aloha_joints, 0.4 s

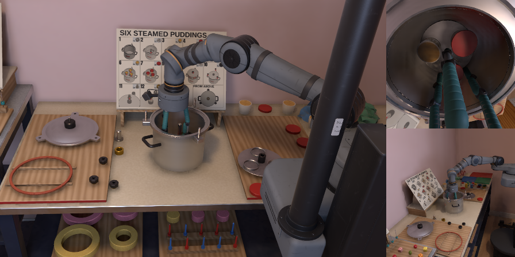R joints -1 -46 73 47 -20 71 92, 557 377 73, 0 0 -100, -90 -44 0, 70. Torso joints 803. Base. Camera -600 474 864, 83 -12 -54, -10 -99 7
[-0.024, -0.809, 1.269, 0.816, -0.346, 1.242, 1.604, 0.54, 0.803, 0.000, 0.000, 0.000]

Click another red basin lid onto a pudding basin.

[-0.027, -0.806, 1.281, 0.812, -0.343, 1.233, 1.607, 0.53, 0.803, 0.000, 0.000, 0.000]
